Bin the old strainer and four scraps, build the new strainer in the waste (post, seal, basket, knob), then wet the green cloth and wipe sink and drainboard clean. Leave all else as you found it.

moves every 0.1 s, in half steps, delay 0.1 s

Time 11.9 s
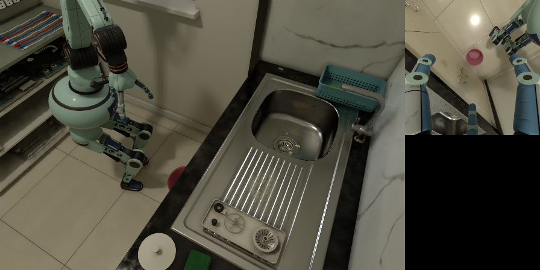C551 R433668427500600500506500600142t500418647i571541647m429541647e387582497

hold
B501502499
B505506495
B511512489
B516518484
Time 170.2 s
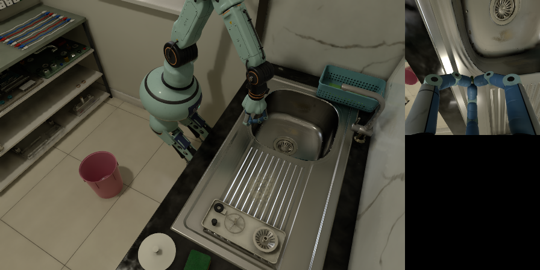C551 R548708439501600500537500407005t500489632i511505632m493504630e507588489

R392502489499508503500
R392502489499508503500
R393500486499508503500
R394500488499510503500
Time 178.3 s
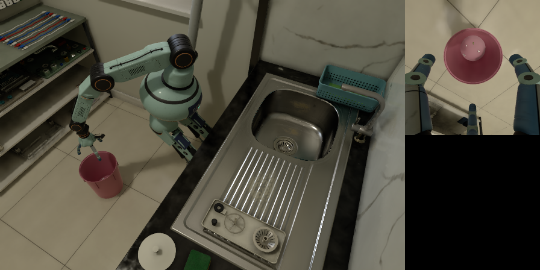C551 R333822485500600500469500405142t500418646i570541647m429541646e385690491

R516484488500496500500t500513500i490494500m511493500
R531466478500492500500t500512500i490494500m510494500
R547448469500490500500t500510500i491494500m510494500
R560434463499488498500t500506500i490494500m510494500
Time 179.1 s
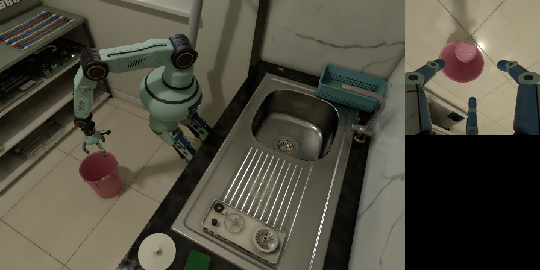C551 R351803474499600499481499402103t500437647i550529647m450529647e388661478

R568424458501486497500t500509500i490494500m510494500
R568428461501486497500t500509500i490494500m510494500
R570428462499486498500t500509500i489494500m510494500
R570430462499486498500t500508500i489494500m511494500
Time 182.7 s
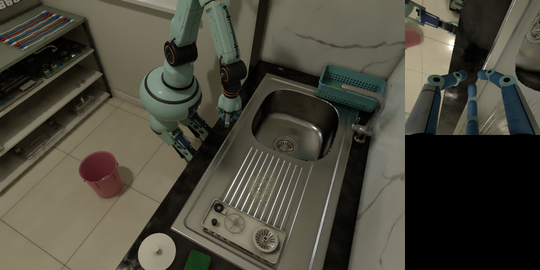C551 R529708442499600500578500438024t500480647i518510647m483510647e498584495

R613502515501486497500
R611502512501486497500
R607502514502484499500
R606506517502484499500
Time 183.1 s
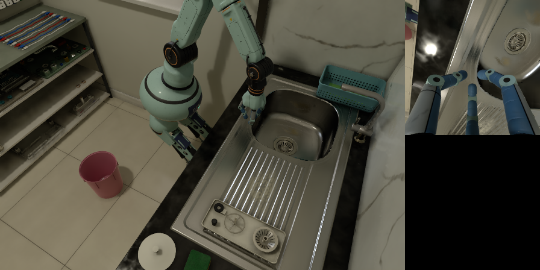C551 R554708446499600500585500447024t500480647i518510647m483510647e507588491

R606516517501484497500
R603528514501484497500
R597546513501484497500
R589562511499484498500
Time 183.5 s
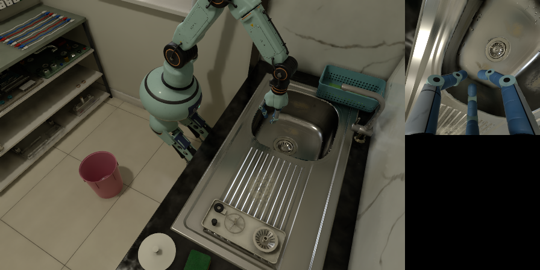C551 R576711450499600500591501458024t500480647i518510647m483510647e520595488

R576578510499486498500
R562590506501488497500
R551600504501488497500
R540604504499490498500
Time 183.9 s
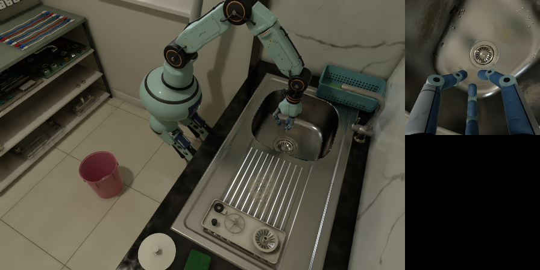C551 R593727452499600500595501468024t500480647i518510647m483510647e535609483

R535604504499490498500
R533602503499490498500
R526580500499492498500
R517558501
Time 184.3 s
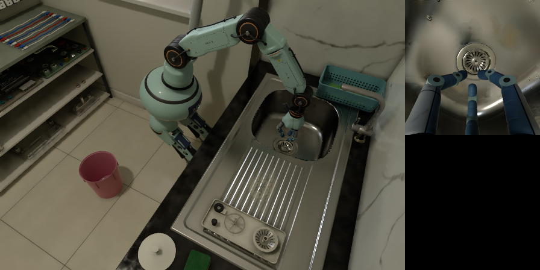C551 R602749453499600500597501476024t500480647i518510647m483510647e547625480

R509530499501498497500
hold
hold
hold
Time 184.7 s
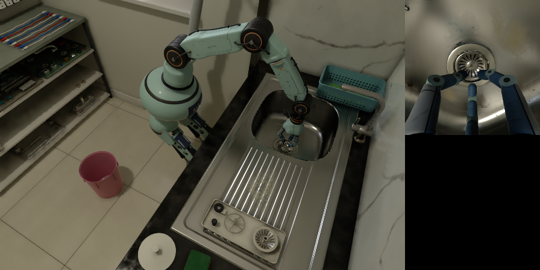C551 R604757453500600500598500478024t500480647i518510647m483510647e550631479

R498510501i499500500m502499500
R498522501t500504499i495497498m506497498
R498532501t500501500i499500500m501500500
R497536499t500503499i496498498m504498498
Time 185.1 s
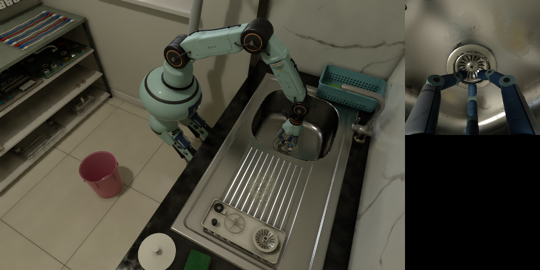C551 R604759454500600500598500478021t500481646i516509646m485509647e551632479

R496536500t500500501i501501501m498501501
R497532502
R499524503m498501501
R501516502
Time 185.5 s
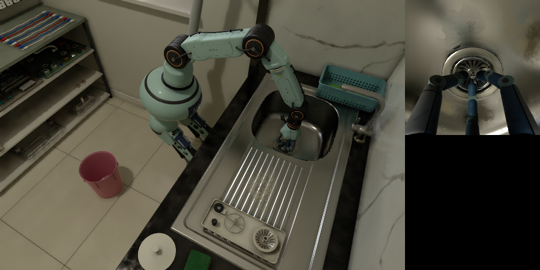C551 R603767454500600500598500478019t500482647i515509646m486508646e553638478

R500510500
R499508498
R499508498
R500510500m498501500
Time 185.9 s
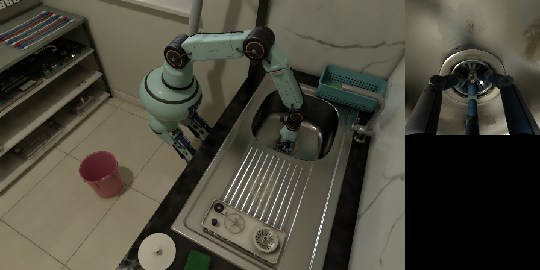C551 R603769454500600500598500478018t500483647i515509646m486508646e553639477

Rt500499500
Rt500498500m497502501
hold
Rm496503502
Rt500503501i497498501m501500502
R500506500
Rt500504501i496498501m503499501
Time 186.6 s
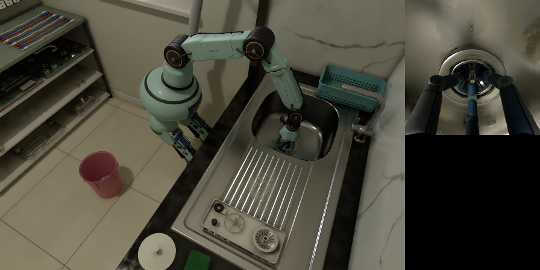C551 R604769454501600500598499478015t500485646i513508647m487507646e553639477

Rt500501500i495498500m501500500
R497506499i495497500
Rt500500499i495497499
Rt500505498i495497497m506497497
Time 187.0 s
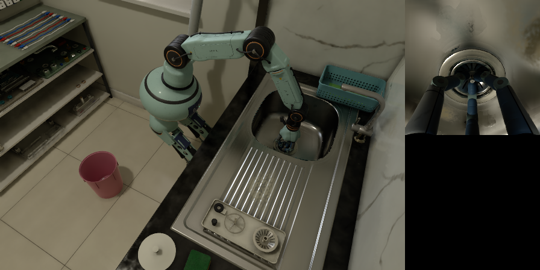C551 R604769454500600500598500478011t500485647i509505647m487507647e553639477

Rt500508497i492495495m511494495
Rt500509496i491495494m512494494
Ri490495493
Rt500509496i488494493m513493493
Ri487494492m514492492
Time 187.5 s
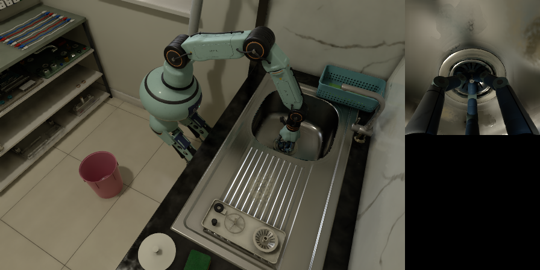C551 R604769454501600500598499478008t500488646i509504646m488507647e553639477

Rt500510495i486493491m515492491
R498504501i485492491m516491491
R499500503t500511494i484492490m517490490
R501496502t500512494i483491489m518490489
R500490500t500512494
R500484500t500513493i486489490
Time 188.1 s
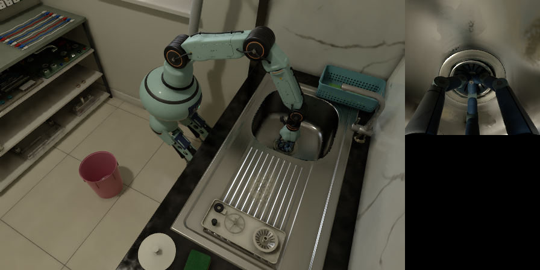C551 R604769454500600500598500478002t500489646i505505645m492504645e553639477

R500480500t500514492i485488488m516491489
R500476500
R500474500
R500472500i486487489
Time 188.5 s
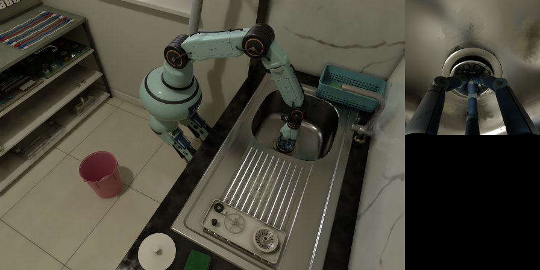C551 R604765454500600500598500478002t500490645i505505645m492504645e552636478

R500468500
R498464501
R500460500
R500460500i487486489
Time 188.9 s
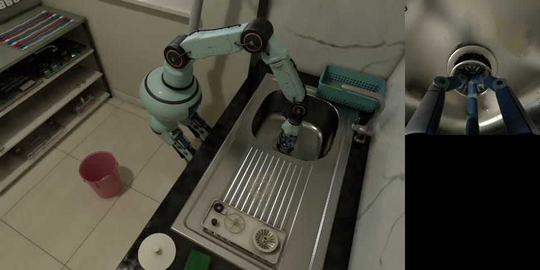C551 R603758454500600500598500478002t500490645i505505645m492504645e550631479

R500466500
R500476500
R500486500
Ri488485489m516492489
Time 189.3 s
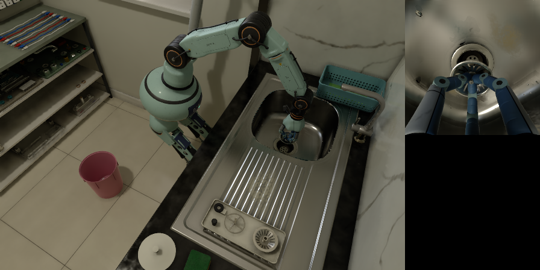C551 R603750454500600500598500478002t500490645i505505645m493504645e548626480

hold
hold
R493476497
R484446493500502500500
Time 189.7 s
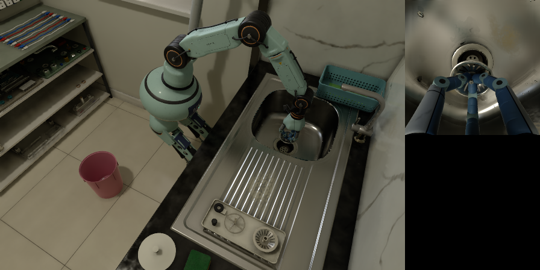C551 R603750454500600500598500478001t500490645i506504645m493505645e548626480

R474418488500504500500
R466402486500504500500i488484489m515491490
R463396485500504500500
R462398484501504502500
